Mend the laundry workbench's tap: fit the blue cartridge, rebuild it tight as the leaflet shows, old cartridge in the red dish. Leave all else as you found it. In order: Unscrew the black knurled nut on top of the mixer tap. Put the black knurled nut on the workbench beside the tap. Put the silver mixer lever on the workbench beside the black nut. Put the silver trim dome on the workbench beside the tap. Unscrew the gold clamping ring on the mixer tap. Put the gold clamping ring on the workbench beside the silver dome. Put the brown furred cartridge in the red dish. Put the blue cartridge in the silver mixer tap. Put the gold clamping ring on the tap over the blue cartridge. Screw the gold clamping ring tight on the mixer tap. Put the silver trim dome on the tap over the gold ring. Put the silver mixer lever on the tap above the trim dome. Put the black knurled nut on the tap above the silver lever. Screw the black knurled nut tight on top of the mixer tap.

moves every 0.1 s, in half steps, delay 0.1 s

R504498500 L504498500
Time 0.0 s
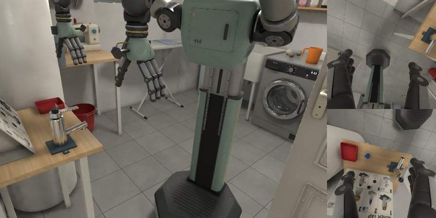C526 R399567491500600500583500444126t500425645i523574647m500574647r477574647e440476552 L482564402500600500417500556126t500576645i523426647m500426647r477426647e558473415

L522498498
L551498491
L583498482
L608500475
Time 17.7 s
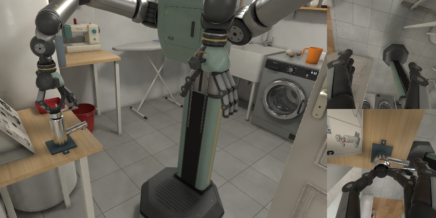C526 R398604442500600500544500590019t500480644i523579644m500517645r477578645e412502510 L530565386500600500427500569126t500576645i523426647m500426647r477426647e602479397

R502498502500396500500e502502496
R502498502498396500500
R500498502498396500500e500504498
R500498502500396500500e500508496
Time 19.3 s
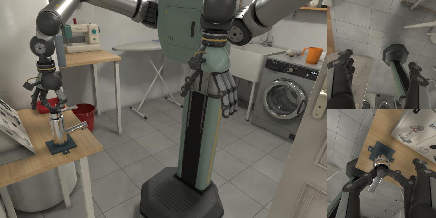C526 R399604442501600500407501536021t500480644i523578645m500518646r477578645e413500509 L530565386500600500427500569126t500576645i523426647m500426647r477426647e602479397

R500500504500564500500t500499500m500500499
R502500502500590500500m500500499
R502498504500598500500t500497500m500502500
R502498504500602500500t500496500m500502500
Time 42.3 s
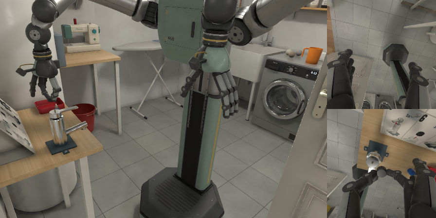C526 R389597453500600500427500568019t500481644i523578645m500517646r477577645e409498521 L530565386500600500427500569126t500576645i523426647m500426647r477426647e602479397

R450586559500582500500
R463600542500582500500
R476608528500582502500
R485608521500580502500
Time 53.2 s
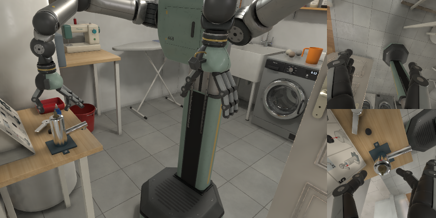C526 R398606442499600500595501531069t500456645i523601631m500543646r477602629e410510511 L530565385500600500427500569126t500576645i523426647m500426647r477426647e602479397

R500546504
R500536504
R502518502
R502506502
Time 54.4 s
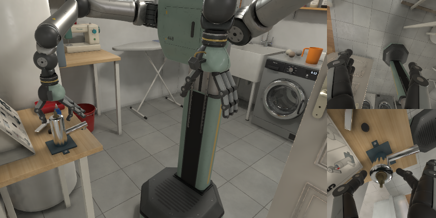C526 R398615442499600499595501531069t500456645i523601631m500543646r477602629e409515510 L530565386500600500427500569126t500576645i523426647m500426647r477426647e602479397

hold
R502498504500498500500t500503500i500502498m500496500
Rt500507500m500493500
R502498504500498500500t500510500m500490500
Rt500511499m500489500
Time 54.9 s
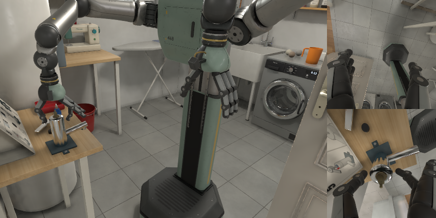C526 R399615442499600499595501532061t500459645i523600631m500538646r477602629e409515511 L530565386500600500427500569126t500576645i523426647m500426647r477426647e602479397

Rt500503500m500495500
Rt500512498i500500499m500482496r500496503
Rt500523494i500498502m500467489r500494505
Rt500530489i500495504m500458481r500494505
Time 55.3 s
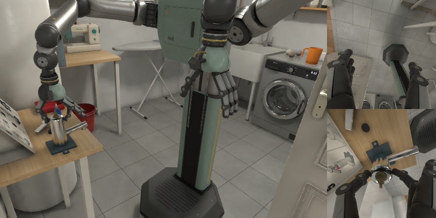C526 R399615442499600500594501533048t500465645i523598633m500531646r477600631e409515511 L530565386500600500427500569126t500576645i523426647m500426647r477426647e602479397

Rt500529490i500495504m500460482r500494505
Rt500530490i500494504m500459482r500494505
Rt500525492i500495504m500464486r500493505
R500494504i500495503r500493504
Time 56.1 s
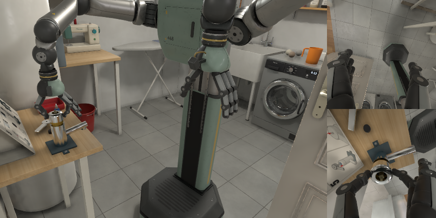C526 R398605442499600499594501533046t500467645i523586641m500530646r477584643e409509512 L530565386500600500427500569126t500576645i523426647m500426647r477426647e603479397

R502428526i500496502r500497501e507436520
R507448551500498500500i500496502r500497501
R511488581500496498500
R511524601500496498500i500496502r500497501
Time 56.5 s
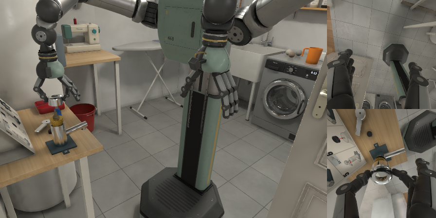C526 R400594449499600499594501534046t500467645i523582643m500530646r477580644e408499523 L531565385500600500427500569126t500576645i523426647m500426647r477426647e602479397

R511566597500496500500
R511594577500496500500
R506612555502496498500
R504618536502496498500
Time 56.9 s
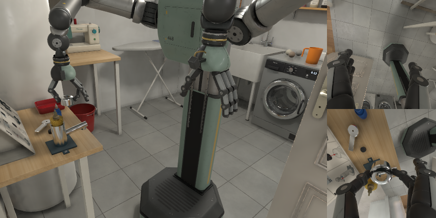C526 R402610469500600499593501537046t500467645i523579645m500530646r477578645e403509536 L530564386500600500427500569126t500576645i523426647m500426647r477426647e602479397

R504612524500496500500
R503600516498496502500
R503580510
R504558504500498500500
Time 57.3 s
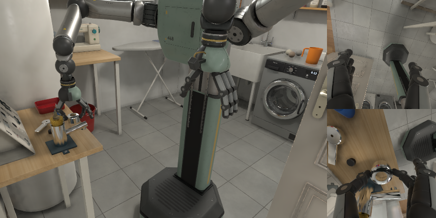C526 R402634473500600500592500539046t500467645i523579645m500530646r477578645e401522535 L530565386500600500427500569126t500576645i523426647m500426647r477426647e602479397

R502538502500498500500
R502520502
hold
hold
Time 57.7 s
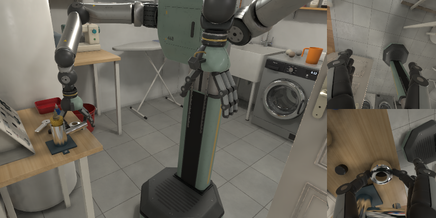C526 R403642473500600500592500540046t500467644i523579645m500530646r477578645e402525533 L530565386500600500427500569126t500576645i523426647m500426647r477426647e602479397

hold
hold
Rt500513497m500480495
R500498502500502500500t500499500m500499500
Rm500501500
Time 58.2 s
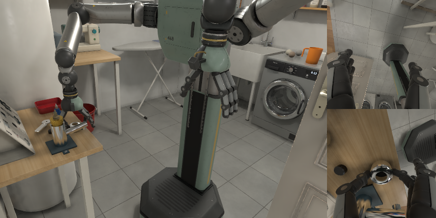C526 R403642473500600500592500540048t500466645i523579645m500531647r477578645e402525533 L530565386500600500427500569126t500576645i523426647m500426647r477426647e602479397

hold
R502500500t500499500
Rm500500499
R502496502t500495500i500502499m500504500r500502499
R502490502t500492500i500512493m500509500r500512494
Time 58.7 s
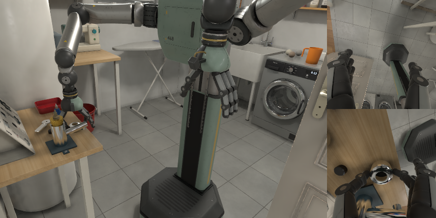C526 R403641473500600500592500539055t500462645i523580644m500535646r477579644e402525533 L530565386500600500427500569126t500576645i523426647m500426647r477426647e602479397

R500470502500502500500i500514492m500508500r500517491
R502446502500508500500t500496500i500515491m500504500r500514492
R516422505500538500500t500499500i500513491r500513491
R532408508500572500500i500509493r500509493
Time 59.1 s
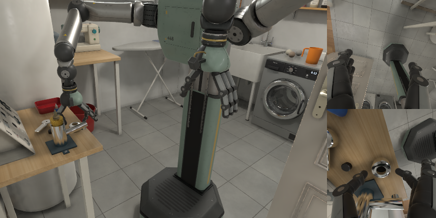C526 R404631474500600500596500527065t500458645i523597635m500541646r477595635e401520537 L530565386500600500427500569126t500576645i523426647m500426647r477426647e602479397

R540408507500588500500i500506495r500507494
R540416503500590500500
R533420492500592500500r500502498e507454490
R525422484502594498500r500503497e512430477
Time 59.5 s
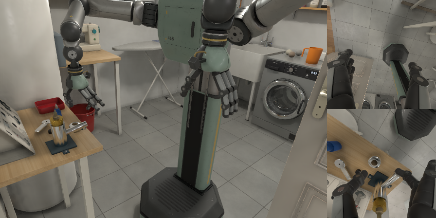C526 R412612474499600499592501460065t500458645i523602630m500541646r477600632e401513542 L530565386500600500427500569126t500576645i523426647m500426647r477426647e602479397

R518428475502594498500e514436469
R508434466500594500500e514450469
R495442456500594500500e517456459
R484452447500592498500e520462449
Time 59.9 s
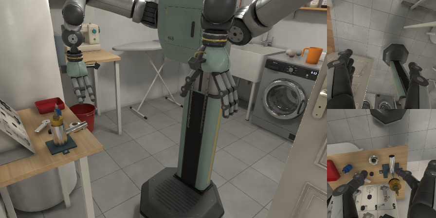C526 R413597466499600500543500409065t500458645i523602630m500541646r477600631e405500535 L530565386500600500427500569126t500576645i523426647m500426647r477426647e602479397

R474464440500592498500e518478445
R466478438500592500500e518488439
R458496437500592500500e519500433
R454514437500592500500e517520433
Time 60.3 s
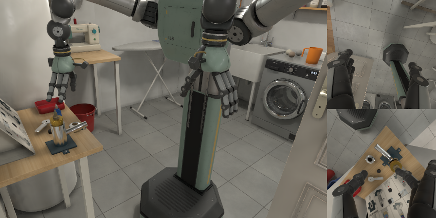C526 R406592452500600501473501404065t500458645i523602630m500541646r477600631e409497522 L530565386500600500427500569126t500576645i523426647m500426647r477426647e602478397

R460542447498590502500e510544439
R467564460498588502500e506558448
R481576479498564500500
R494574496498534502500
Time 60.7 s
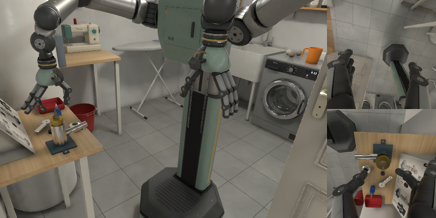C526 R399605442501600501423501436065t500458645i523602630m500541646r477600631e410508511 L530565385500600500427500569126t500576645i523426647m500426647r477426647e602479398

R500560504500514502500
R502538502
R502520502498500500500
R502508502
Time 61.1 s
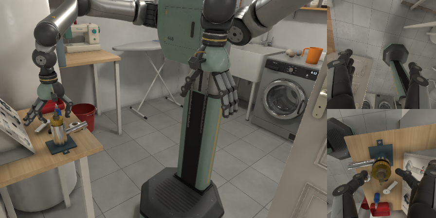C526 R398615442501600501419501442065t500458645i523602630m500541646r477600631e410514510 L530565386500600500427500569126t500576645i523426647m500426647r477426647e603479398

hold
hold
R500498504
hold
hold
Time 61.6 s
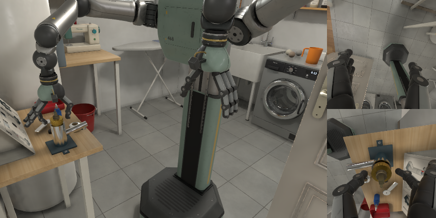C526 R398615442501600500419501442065t500458645i523602630m500541646r477600631e409514510 L530565386500600500427500569126t500576645i523426647m500426647r477426647e602479398

hold
R500500502500498500500t500504500m500496500r500502498
Rt500507500m500493500
Rt500510500m500490500
Rt500511500m500489500r500503497
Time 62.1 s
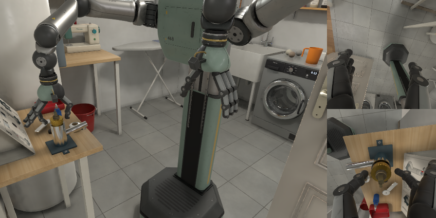C526 R398615442501600500419501441057t500462645i523602630m500536646r477599632e409514510 L530565386500600500427500569126t500576645i523426647m500426647r477426647e602479397

Rt500505500m500497500
Rt500508499i500499501m500488498r500502498
Rt500517495i500497503m500474491r500499500
Rt500528490i500494505m500460482r500497502
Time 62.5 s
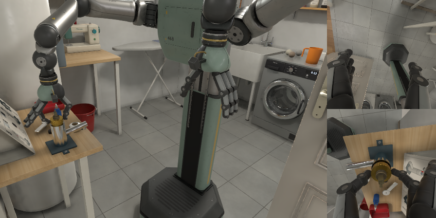C526 R398615442501600500419501441042t500469645i523602630m500528646r477598633e409514510 L530565386500600500427500569126t500576645i523426647m500426647r477426647e602479397

Rt500529489i500492506m500460481r500495503
Rt500530489i500494505m500459480r500496503
Ri500493505m500459481r500498501
R502498502500494500500t500529489i500493504m500460481
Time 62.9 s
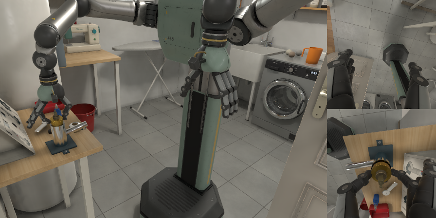C526 R398615442501600500419501441039t500470644i523594636m500527646r477589640e409514510 L530565386500600500427500569126t500576645i523426647m500426647r477426647e602479398

R500498502500472500500t500528490i500494504r500501499
R500496502500446500500i500494504m500460482
R500496502500422502500i500493504m500461482r500503498
R500498502500406500500i500496502
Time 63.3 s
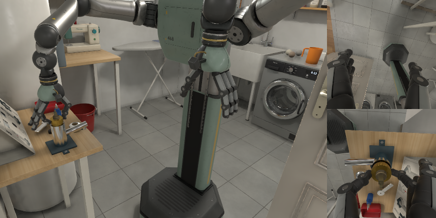C526 R398615442500600501440501420039t500470644i523587641m500527646r477585642e410512509 L530565386500600500427500569126t500576645i523426647m500426647r477426647e602479398

R500498502500400500500
R500496502500398500500t500527490i500498501
R500496502500398500500e504492494
R500498504500398500500e500504498
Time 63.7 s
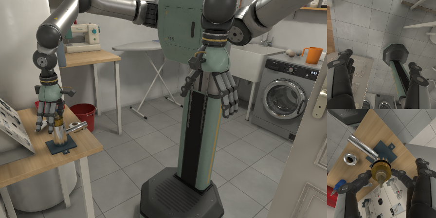C526 R398615442500600501512501401039t500470644i523583643m500527646r477585642e411509508 L530565386500600500427500569126t500576645i523426647m500426647r477426647e602479397

R502496504500398500500e500506498
R502496504500398500500
R500496504500400500500e502502494
R500496504500398500500
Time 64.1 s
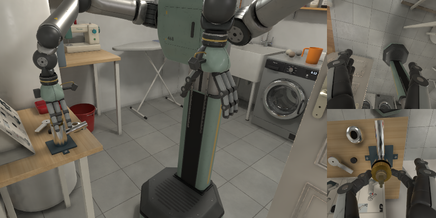C526 R398615442500600500584500445039t500470644i523581644m500527646r477585642e411509509 L530565385500600500427500569126t500576645i523426647m500426647r477426647e602479398

R500498504500398500500e500504498
R500498502500398500500e500508498
R500496504500400500500
R500496504500398500500e502500496
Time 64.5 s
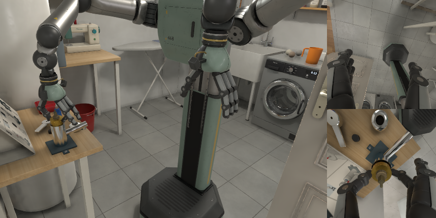C526 R398615442500600500600500510039t500470644i523581644m500527646r477586642e411509508 L530565386500600500427500569126t500576645i523426647m500426647r477426647e602479397

R500496502500398502500e500506498
R500496504498398500500e500504498
R500496504498398500500e500502498
R500496504500398500500e502500494
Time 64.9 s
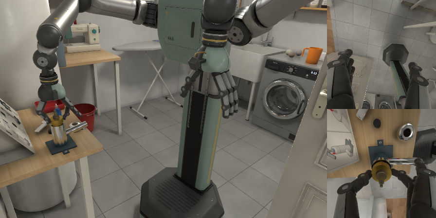C526 R398615442500600500564500577039t500470644i523581644m500527646r477586642e411509509 L530565385500600500427500569126t500576645i523426647m500426647r477426647e602479397

R500496504500398502500e502502494
R500496504500400500500e502502496
R500496504500400500500e500506498
R500496504498398500500
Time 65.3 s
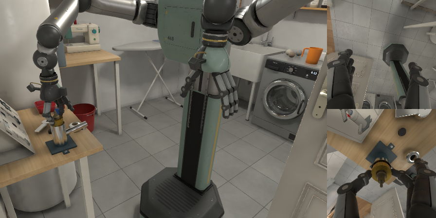C526 R399615442500600500483500598039t500470644i523581644m500527646r477586642e411510509 L530565385500600500427500569126t500576645i523426647m500426647r477426647e603479397

R500496504498398500500e502496496
R500496502500398500500e502504494
R500496502500398500500
R500496502500404500500
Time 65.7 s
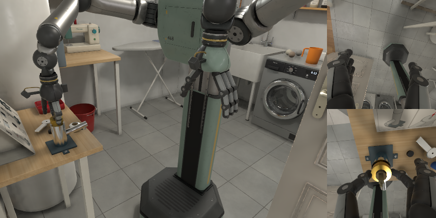C526 R398615442501600500425500566039t500470644i523581644m500527646r477586642e411509508 L530565386500600500427500569126t500576645i523426647m500426647r477426647e602479397

R500496502498440500500
hold
R500496502500498500500
hold
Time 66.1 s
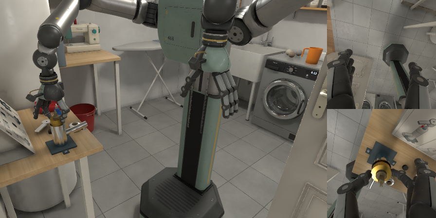C526 R398615442501600500406501535039t500470644i523581644m500527646r477586642e412507508 L530565386500600500427500569126t500576645i523426647m500426647r477426647e602479397

hold
R500496504498504500500t500521494i500499500m500469489r500502499
R500498504498510500500t500507499m500489498r500501500
R500498502500520500500t500499500i500501500m500500501
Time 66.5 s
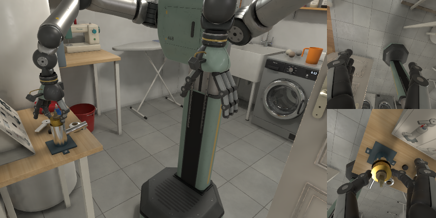C526 R398615442500600500407500537040t500470644i523580644m500527646r477586642e412507508 L530565385500600500427500569126t500576645i523426647m500426647r477426647e602479397

R500498502500536500500i500501500m500501500
R500498502500564500500t500500499
R502500504500590500500t500500499m500500499r500501500
R502500504500600500500t500498500i500501499m500502500r500502499
